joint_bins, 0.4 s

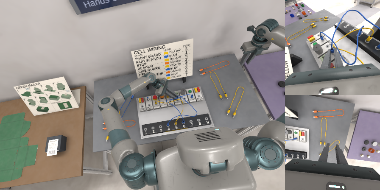R joints 107 63 -104 92 -82 91 28, 601 -481 278, 0 0 -100, 0 -100 0, 26. L joints 68 25 -89 83 -61 61 -78, 548 -45 74, -37 -65 -67, -87 50 0, 14. Torso joints 775. Base. Camera 29 108 1163, 47 7 -88, -13 -98 -15

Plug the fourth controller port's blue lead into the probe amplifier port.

128 128 128 128 128 128 128 53 126 128 127 127 127 127 126 0 128 128 128 128
